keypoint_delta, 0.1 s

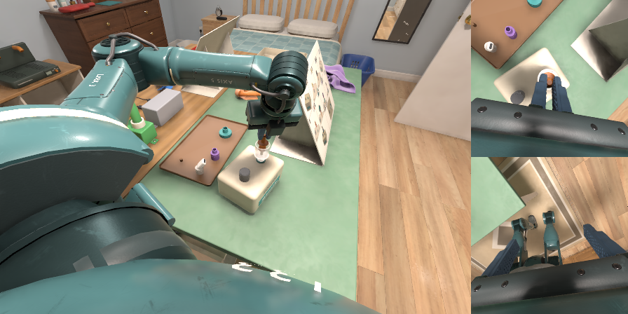R 319 218 -8, 0 100 0, 72 0 -69, 110. L 76 348 425, -6 92 39, 99 1 13, 10. Base. Head 44 45. Camera 535, 0 71 70, 100 0 0

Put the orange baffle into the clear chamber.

L500506500490499499510499501 B500500500
